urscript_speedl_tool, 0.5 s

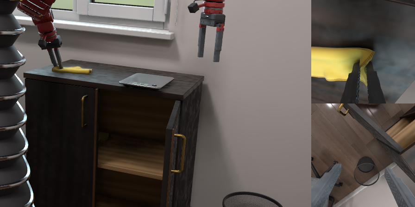R 186 197 1340, 0 100 0, -46 0 89, 80. L -393 347 1738, 21 93 30, -98 21 4, 11. Camera 1144, 2 27 96, 100 -7 0

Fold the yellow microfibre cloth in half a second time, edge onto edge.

speedl(in_tool([0.000, 0.000, 0.000, 0.00, 0.00, 0.00]), a=5) # right
rq_move(0) # right
speedl(in_tool([0.001, -0.005, 0.002, 0.00, 0.00, 0.00]), a=5) # left
rq_move(237) # left
